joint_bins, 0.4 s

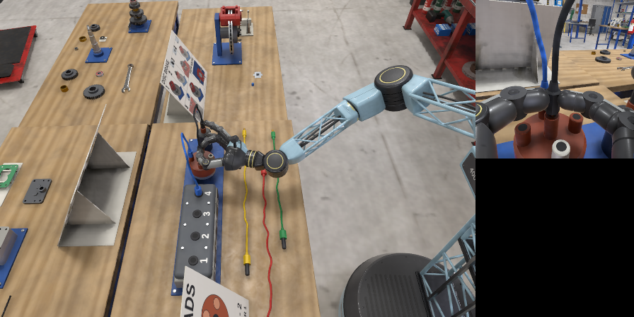R joints 67 107 68 92 -35 -49 25, 932 -298 1009, 97 -26 -2, -26 -97 1, 8, tips 0 -18 158, 30 95 176, 0 13 160, -30 95 176. Torso joints 708. Camera 721 516 1928, 6 -64 -77, -100 -6 -3

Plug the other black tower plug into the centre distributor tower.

127 129 127 126 126 128 129 0 128 128 128 128 128 128 128 128 128 128 128 128 128
